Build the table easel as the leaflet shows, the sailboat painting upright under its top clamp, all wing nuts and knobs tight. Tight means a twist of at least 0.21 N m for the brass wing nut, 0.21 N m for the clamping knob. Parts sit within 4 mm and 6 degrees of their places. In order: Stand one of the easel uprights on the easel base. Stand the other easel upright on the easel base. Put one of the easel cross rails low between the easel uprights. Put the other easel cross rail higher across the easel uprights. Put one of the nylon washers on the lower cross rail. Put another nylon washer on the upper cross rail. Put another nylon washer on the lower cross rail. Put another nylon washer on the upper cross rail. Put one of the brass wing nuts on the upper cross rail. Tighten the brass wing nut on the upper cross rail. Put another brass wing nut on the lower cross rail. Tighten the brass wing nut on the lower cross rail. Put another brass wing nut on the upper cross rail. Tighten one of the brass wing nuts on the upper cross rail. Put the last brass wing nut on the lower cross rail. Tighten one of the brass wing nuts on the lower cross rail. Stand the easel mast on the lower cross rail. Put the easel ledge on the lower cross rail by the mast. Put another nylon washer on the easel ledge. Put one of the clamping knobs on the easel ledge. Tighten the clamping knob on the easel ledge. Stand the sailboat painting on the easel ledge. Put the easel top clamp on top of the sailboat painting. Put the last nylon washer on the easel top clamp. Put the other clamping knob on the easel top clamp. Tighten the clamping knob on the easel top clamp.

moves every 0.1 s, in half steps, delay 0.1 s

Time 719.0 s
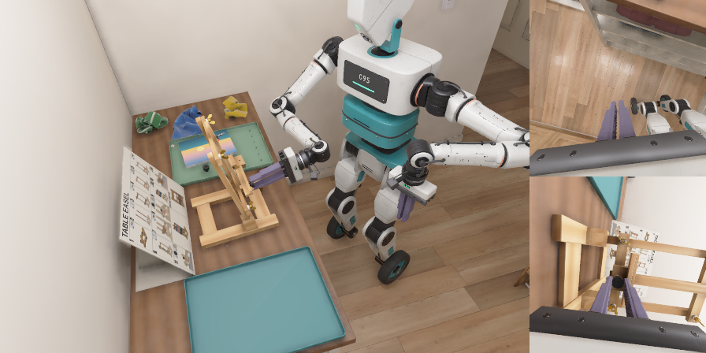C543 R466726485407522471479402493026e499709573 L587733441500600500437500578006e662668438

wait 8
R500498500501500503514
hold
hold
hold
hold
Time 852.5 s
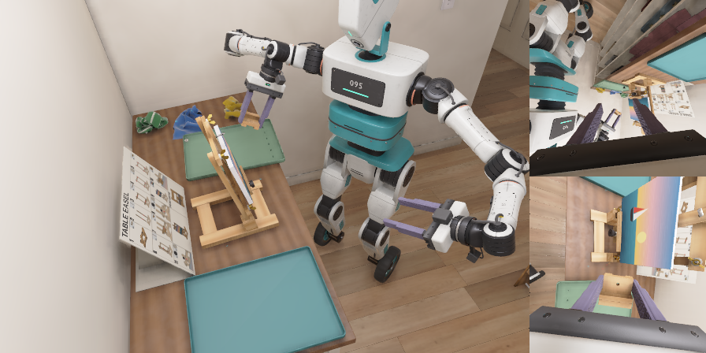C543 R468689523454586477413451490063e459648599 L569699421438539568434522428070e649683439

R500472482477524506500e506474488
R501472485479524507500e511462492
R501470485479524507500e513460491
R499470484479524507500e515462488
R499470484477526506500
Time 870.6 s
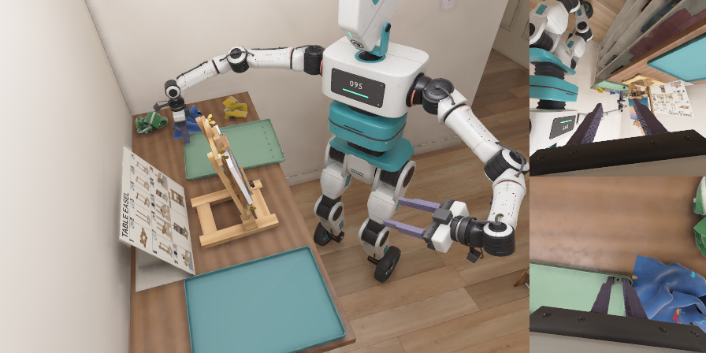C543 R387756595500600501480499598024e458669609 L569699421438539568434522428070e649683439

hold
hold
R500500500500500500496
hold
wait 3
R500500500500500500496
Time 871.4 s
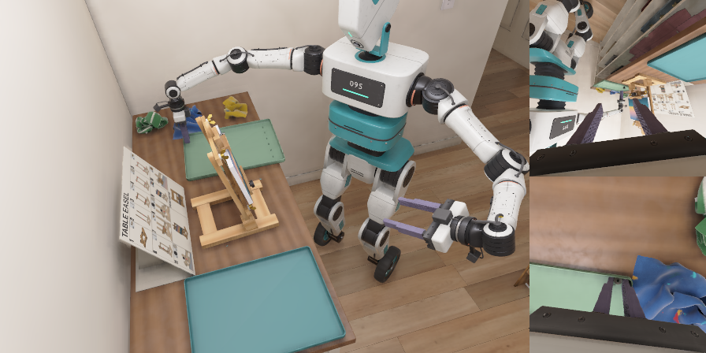C543 R387757595500600501480499598020e458670609 L569699421438539568434522428070e649683439

hold
R500500500500500500496
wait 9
R502494501
R503486499
R503474499
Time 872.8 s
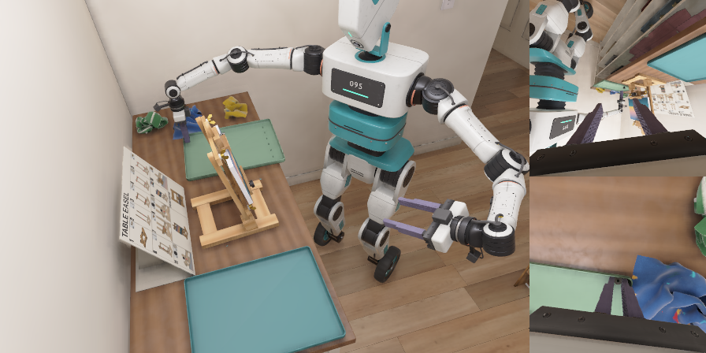C543 R387756595500600501480499598017e458670609 L569699421438539568434522428070e649683439

R505466498
R513460488499500502500
R521458477500498504500
R531460464499498506500
R543462455498498508500
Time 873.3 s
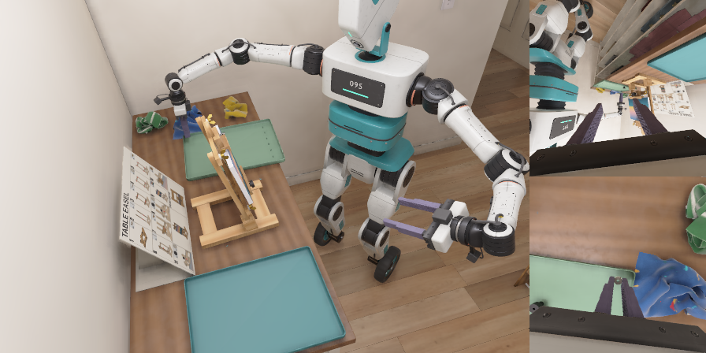C543 R391746591497600501479499598017e460664617 L569699421438539568434522428070e649683439

R549462453497498510500
R549460453495498509500
R549462453495498509500
R549464451497498510500
R550464449497496510500
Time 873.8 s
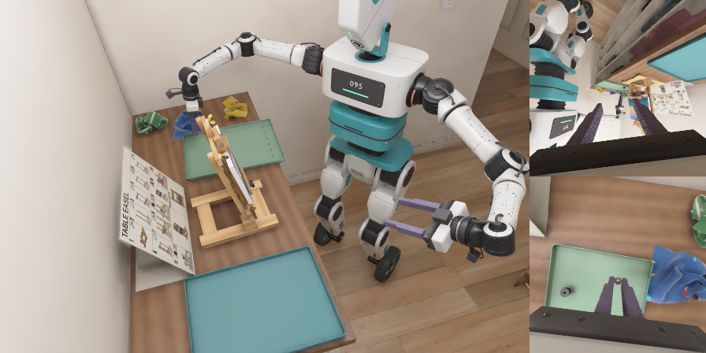C543 R404735578487599498478499597017e467664631 L569699421438539568434522428070e649683439

R549462447497496510500
R549464448497498510500
R546466449497498510500
R546464449498496508500
R548462450498496508500
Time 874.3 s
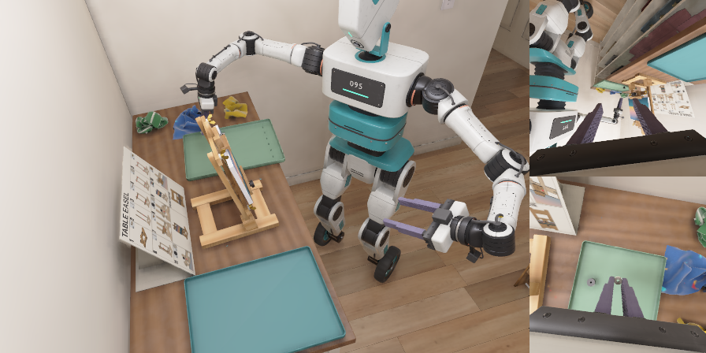C543 R417725565476597495475499597017e469665634 L569699421438539568434522428070e649683439

R550458449497498510500
R550456449497498510500e493480487
R550456449497498510500
R550458449497496510500
R550460449497496510500
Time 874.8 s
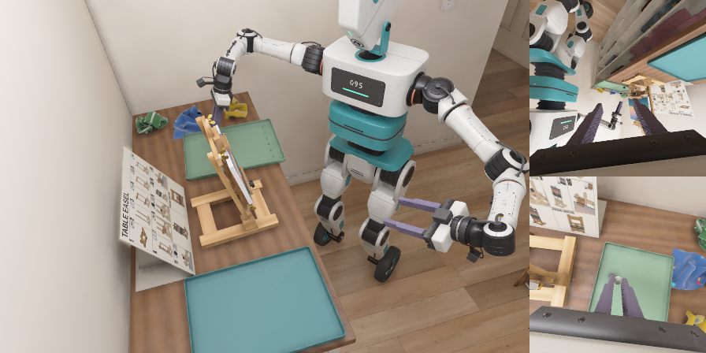C543 R431714551467594492473498596017e467661631 L569699421438539568434522428070e649683439

R549460448497498510500
R549460448497498510500e486464461
R549460448497496510500
R548460450497496510500
R545460451496498512500
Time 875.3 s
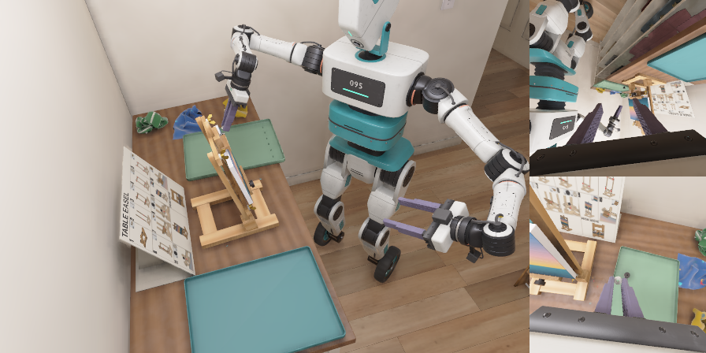C543 R445702537457590489471498596017e463652621 L569699421438539568434522428070e649683439

R540458448494498517500
R534452446494498521500e498450441
R528446445494498526500
R523444446492500529500
R521442446491500531500
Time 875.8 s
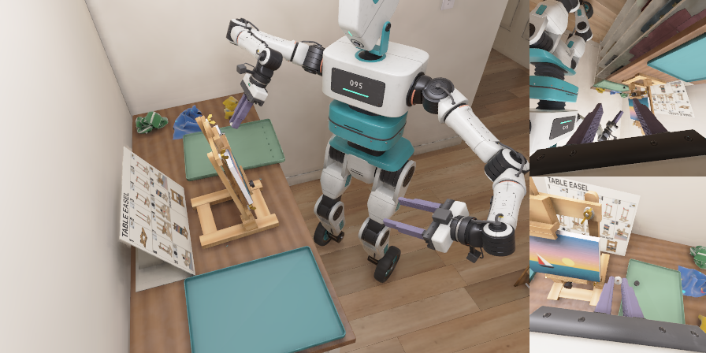C543 R454689523441579484470497595017e462640605 L569699421438539568434522428070e649683439

R522438444490498533500
R522440444490498533500e524450429
R518444442491500531500e535442430
R511452438491500531500e542442430
R506462431489500530500e547448430
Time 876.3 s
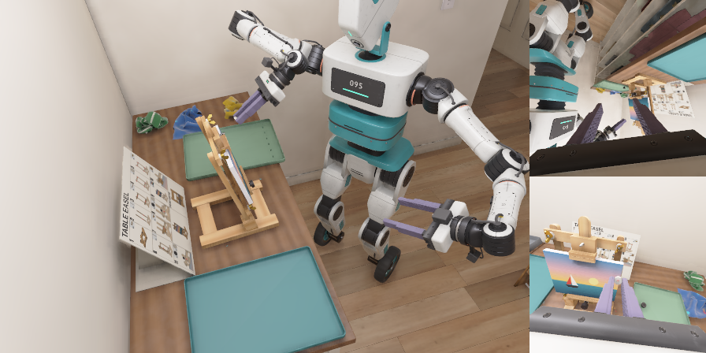C543 R460673508420556477471497596017e468626586 L569699421438539568434522428070e649683439

R498472425489498530500e549460426
R490478419489498530500
R487484424490498529500
R488490436492500525500e526506435
R486494453494500517500
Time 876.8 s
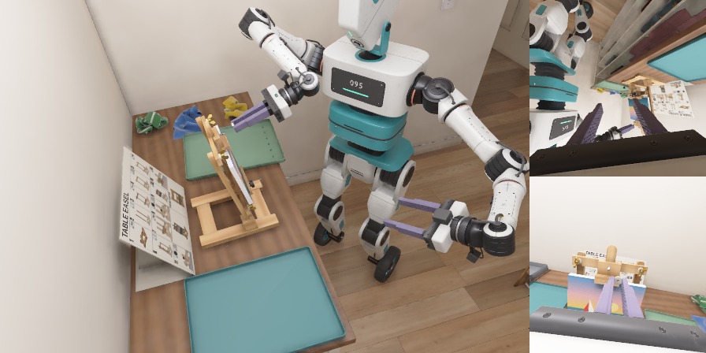C543 R458667487408529473472499596017e480618565 L569700421438539568434522428070e649683439

R484498470495498511500
R481502484
R483504494
R487502498
hold
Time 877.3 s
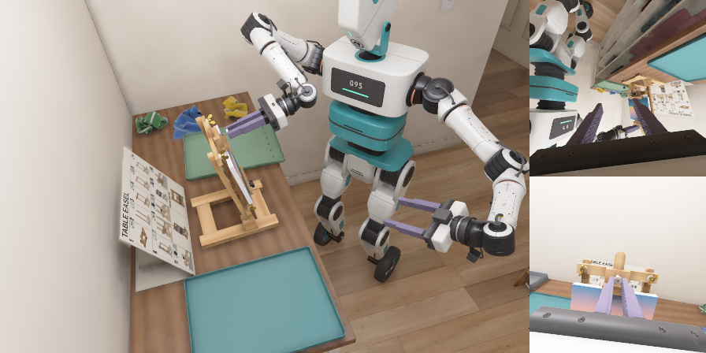C543 R454667481407522472471500596017e481620559 L569699421438539568434522428070e649683439

R498500499
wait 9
R499500497
hold
R499500497
R496500498
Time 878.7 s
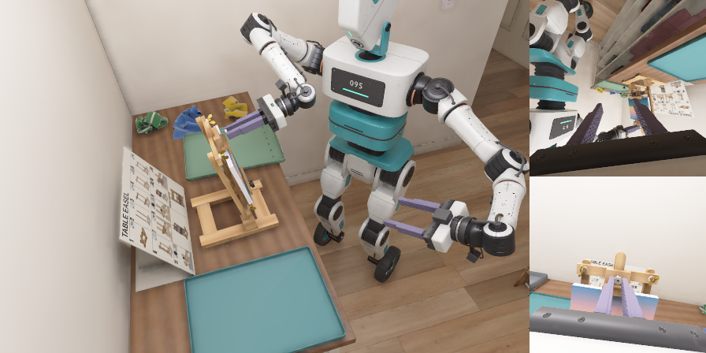C543 R454667481407522472471500596017e481620559 L569699421438539568434522428070e649683439

R496500500
R494500499
R495502497
R495502497
R496502498
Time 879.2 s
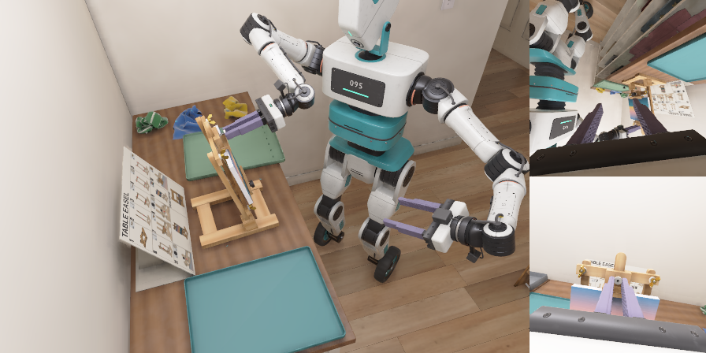C543 R452667480407522472471500596017e481621559 L569699421438539568434522428070e649683439

R496502498
hold
hold
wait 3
R503502499
hold
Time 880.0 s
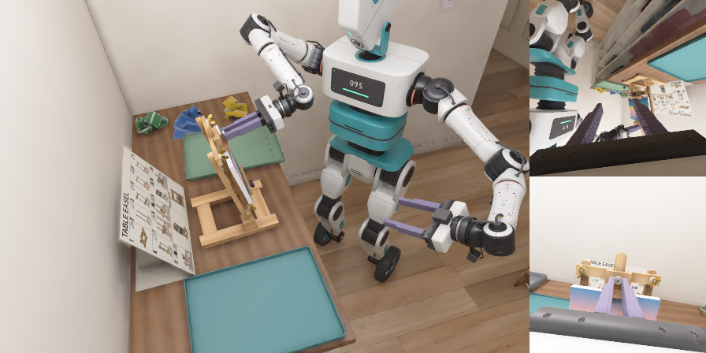C543 R452667480407522472471500596017e480621559 L569699421438539568434522428070e649683439

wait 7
R498502499
R496502498
R496502498
R495502497
R493502496
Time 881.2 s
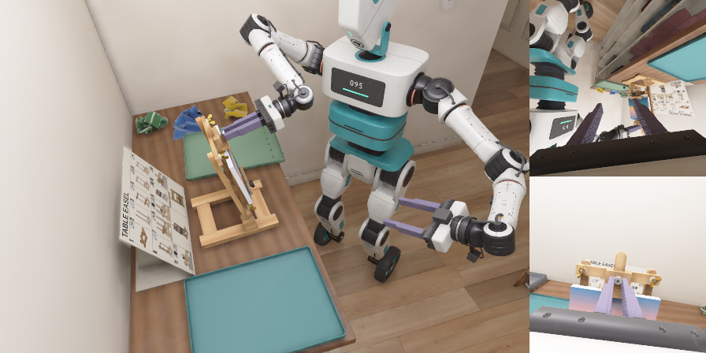C543 R452667480407522472471500596017e480621559 L569699421438539568434522428070e649683439

R492502498e503496499
R492502498
R494502499
R495502497
hold
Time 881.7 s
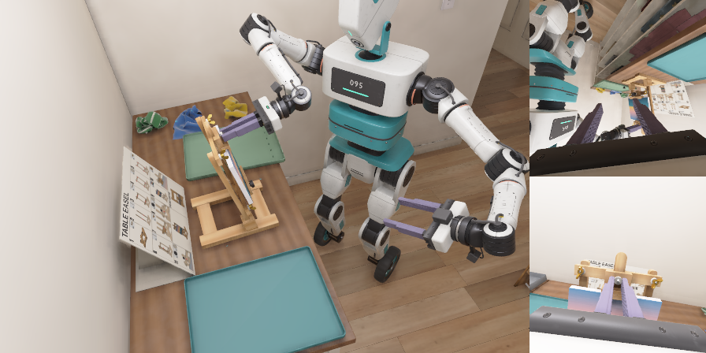C543 R450668479407522472471500596017e480621559 L569699421438539568434522428070e649683439

R498500499
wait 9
R498500499
hold
R497500501
hold
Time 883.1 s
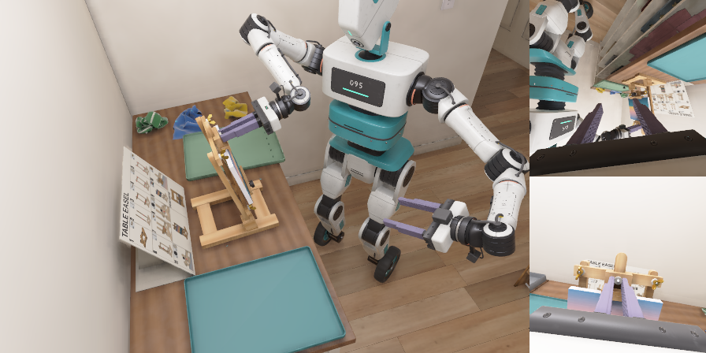C543 R449668479407522472471500596017e480621559 L569699421438539568434522428070e649683439

hold
hold
R500500500500500500514
R500500500500500500513
hold
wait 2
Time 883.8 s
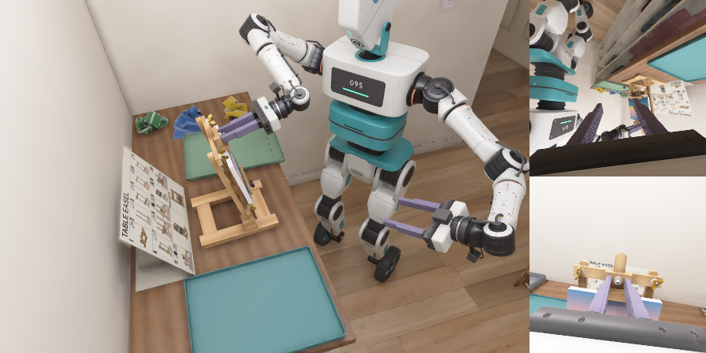C543 R449668479407522472471500596030e480621559 L569699421438539568434522428070e649683439

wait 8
R506500501
R513498505
R524494510
R532494512502500501500
R535494515507500499500
R536496518512496495505
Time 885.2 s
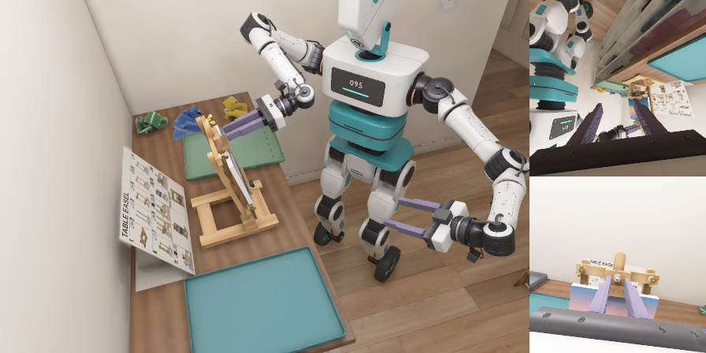C543 R454667481407522472471499596030e481620559 L569699421438539568434522428070e649683439

R532496525519494494500e508480524
R528498530524492492504
R525500531528490489500
R522504531530490489500
R521508533530490489500
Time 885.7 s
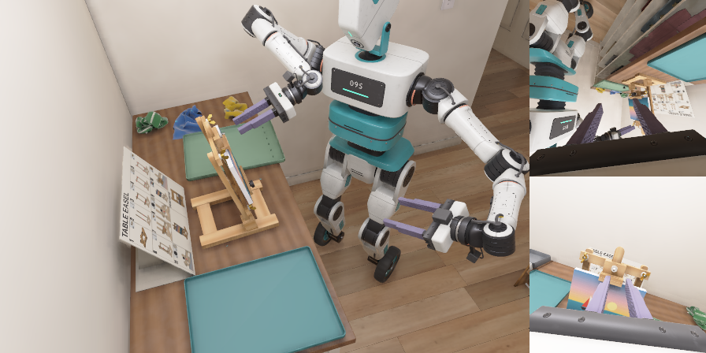C543 R462666488410533471464483592035e482616565 L569699421438539568434522428070e649683439

R522506531530490490503
R520504532530490490500e501488530
R516504535530488490504
R511510537530486490500
R504518536528484489500
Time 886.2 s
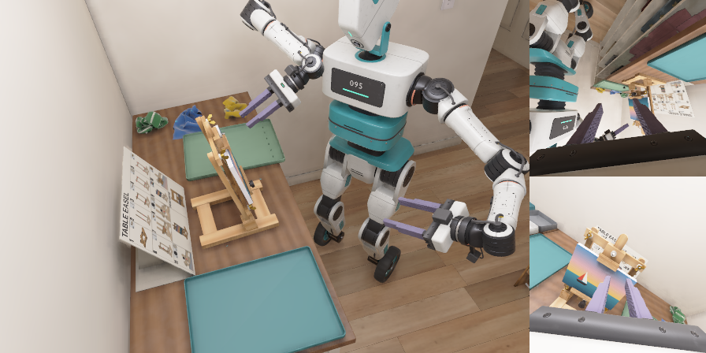C543 R468667497417549473452462579038e481613574 L569699421438539568434522428070e649683439

R494526535524482488500
R486532537522480487500
R481536537522478488500
R479538537522476488500
R478538534522476488500
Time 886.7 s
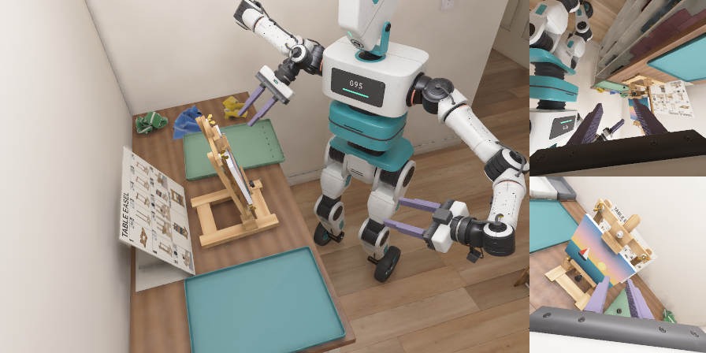C543 R465675508428563472435452559038e473619588 L569699421438539568434522428070e649683439

R478538534522478488500e480534557
R480538535522478488500
R479536537522476488500
R478538538522476488500
R477538537522478488500
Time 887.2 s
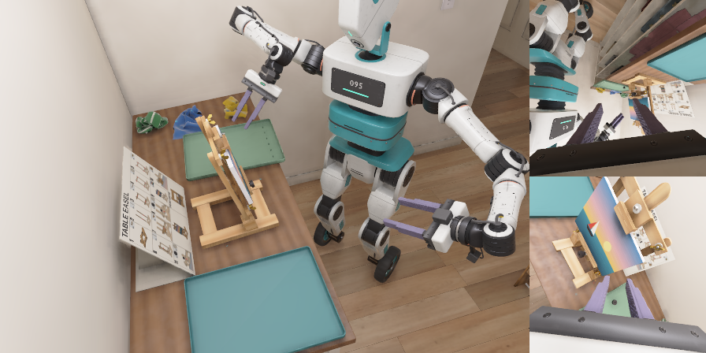C543 R460685517442576471419450532038e467630605 L569699421438539568434522428070e649683439

R478536538522478488500
R479534541522476488500
R479534541521476490500
R477536540522478491500
R477534537523478489500e501518521
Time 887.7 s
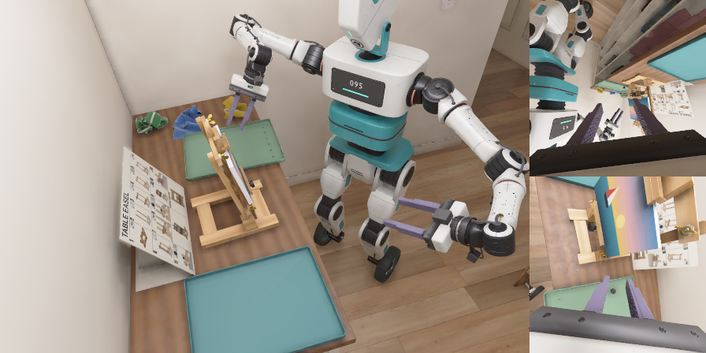C543 R453695528456587476410456503038e465641616 L569699421438539568434522428070e649683439

R479534537522476488500
R481532537522476488500
R481536537522476488500
R482538536521476490500
R482540531518474491500
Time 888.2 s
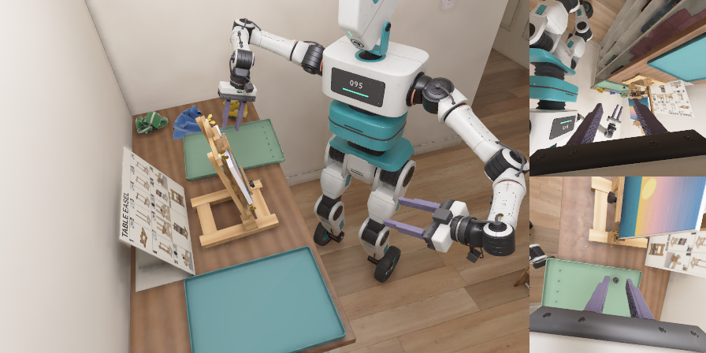C543 R447704538470595487409468474038e465647621 L569699421438539568434522428070e649683439

R482544522513472493500
R478546512509470491500
R477546506507470490500
R475546505506470492500
R476546508506468492500
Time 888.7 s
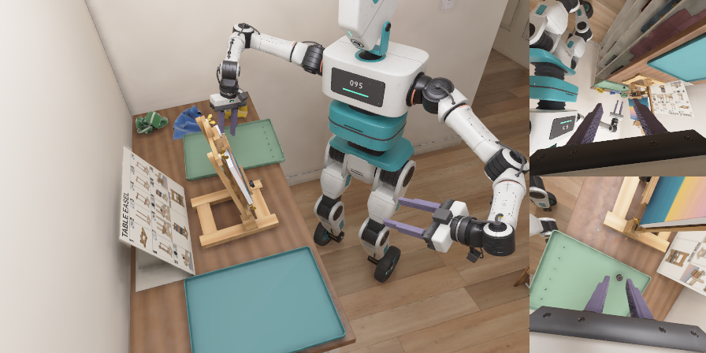C543 R442716543482598492417480447038e464652622 L569699421438539568434522428070e649683439

R475546510506468492500
R474548512506468492500
R474550512506468492500
R474548512505468494500
R475546510505468494500
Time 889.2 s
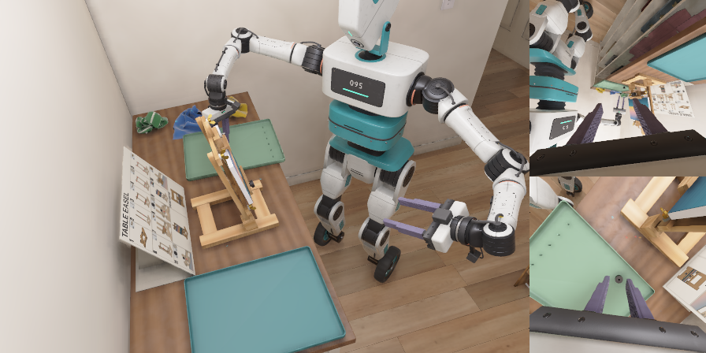C543 R435729546492600494436491424038e462655620 L569699421438539568434522428070e649683439

R476546508506470492500e488518478
R479546507505474494500
R485542504504482496500
R488536501503488499500
R489526499
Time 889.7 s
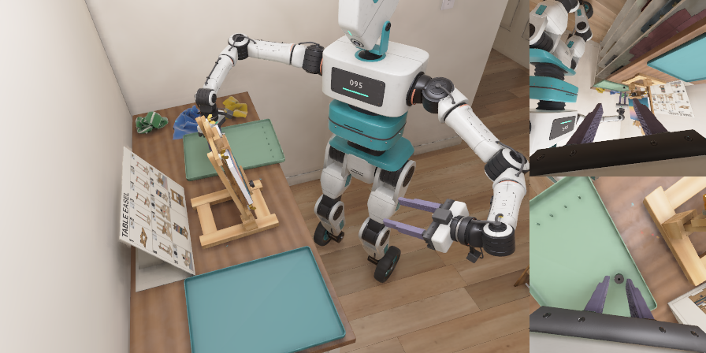C543 R429742548500600499457499410038e460659614 L569699421438539568434522428070e649683439

R491516500500498500500
R496508500
hold
hold
hold
hold
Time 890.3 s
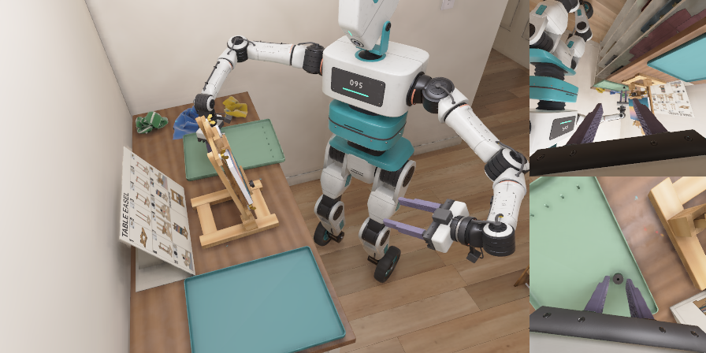C543 R427746548500600499459499409038e459660613 L569699421438539568434522428070e649683439

hold
R499498502
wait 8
R500506500
R499512497
R499520497
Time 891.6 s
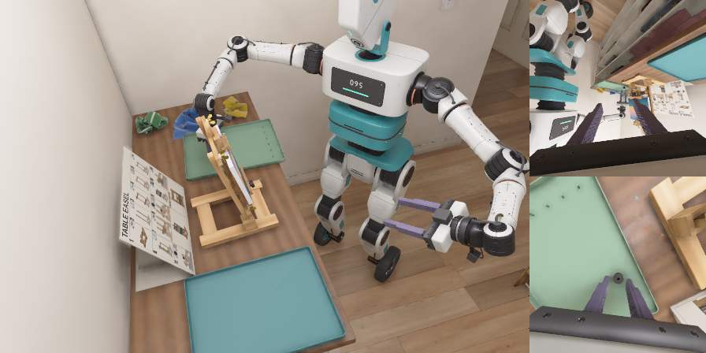C543 R427746548500600499459499409038e459660613 L569699421438539568434522428070e649683439

R500524500
R502524501
R502520501500502500500
R500514500
R499508502
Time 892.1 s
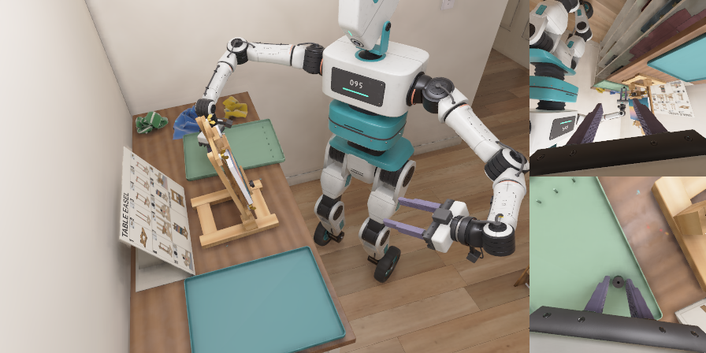C543 R427752548500600499459499409038e459662612 L569699421438539568434522428070e649683439

R499504502
hold
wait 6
R501500498
R499500497
R499500497
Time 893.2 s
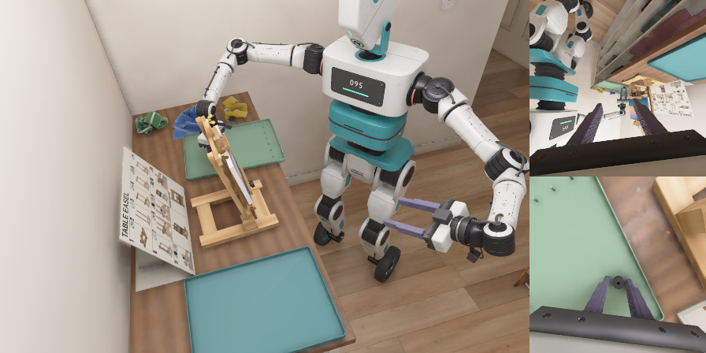C543 R427753548500600499459499409038e459662611 L569699421438539568434522428070e649683439

R499500497
R499500497
hold
hold
hold
R500500500500500500497
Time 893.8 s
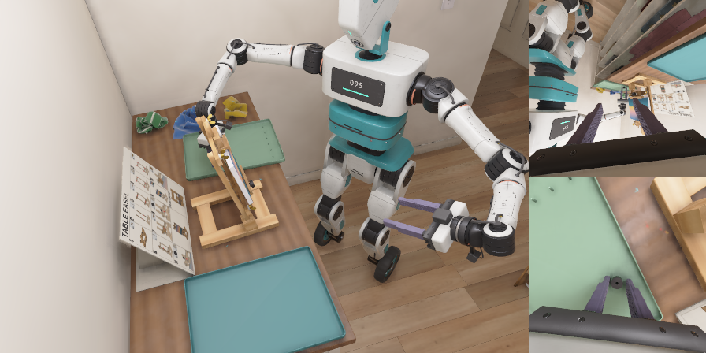C543 R427753547500600499459499409038e458662611 L569699421438539568434522428070e649683439

hold
hold
hold
R500500500500500500497
hold
R500500500500500500497
